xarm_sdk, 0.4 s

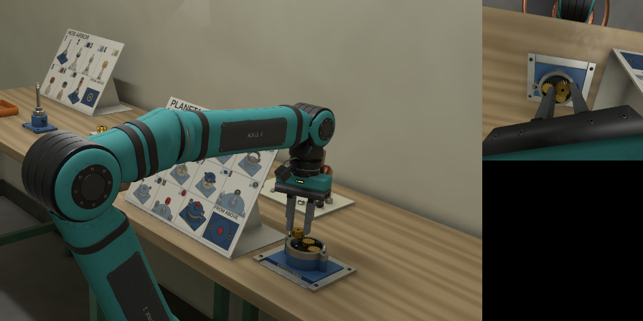R 203 -247 98, -8 5 -100, 60 80 -1, 29. Base. Camera -1027 165 696, 92 -21 -33, -20 -98 5
arm.set_servo_cartesian([202.8, -247.1, 98.3, -179.7, -5.5, 142.9])
arm.set_gripper_position(220)
base.move(0.0, 0.0, 0.0)

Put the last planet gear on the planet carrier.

arm.set_servo_cartesian([202.4, -246.3, 82.8, -179.9, -5.9, 143.0])
arm.set_gripper_position(173)
base.move(0.0, -0.2, 0.0)
